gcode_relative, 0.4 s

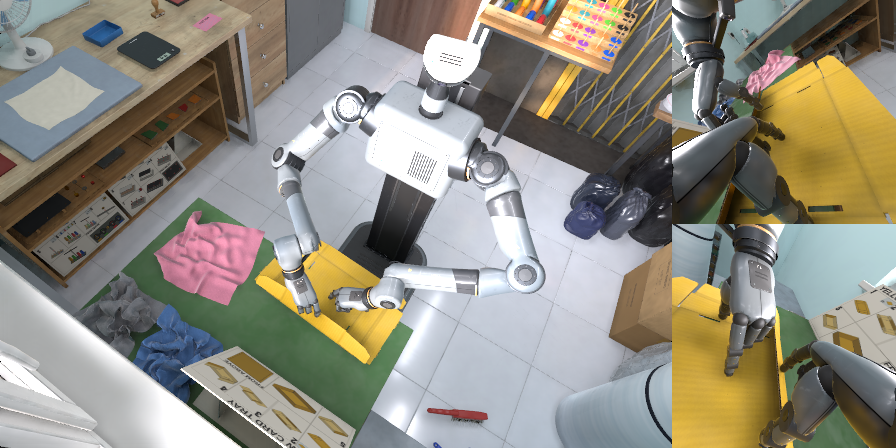R 548 -57 44, -3 2 -100, 53 85 0, 54, tips 17 -3 123, 28 91 125, 6 44 75, -13 40 67. L 470 47 13, 0 0 -100, -33 94 0, 74, tips 18 15 121, 29 -107 122, 6 -44 75, -13 -40 67. Base. Camera 960 192 1274, -49 -23 -84, -53 84 8

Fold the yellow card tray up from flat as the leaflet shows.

T1 G91 G1 X14.0 Y-28.6 Z41.8 A0.6 B-2.2 C-9.8 S50.0
T1 M100 (index) 0.1 2.8 0.3
T2 G91 G1 X0.7 Y-0.4 Z-0.3 A0.0 B0.0 C0.0 S57.9
T2 M100 (index) 0.0 7.1 1.0
